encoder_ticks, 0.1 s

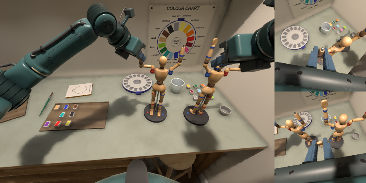R joints 86 65 -52 134 73 -94 58, 432 -237 376, 71 7 -70, 9 -100 0, 16. L joints 81 22 -61 93 66 -74 20, 569 -15 330, 50 -50 -71, -71 -71 0, 14. Torso joints 411. Base. Head 0 41. Camera 113 0 547, 75 0 -66, 0 -100 0
3025,2791,1457,3576,2877,983,2707,16,2964,2300,1360,3109,2799,1207,2278,14,411,0,0,2048,2047,2517

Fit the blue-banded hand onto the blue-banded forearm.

3026,2791,1457,3576,2878,983,2707,0,2968,2296,1359,3103,2801,1204,2276,0,411,0,0,2048,2047,2517
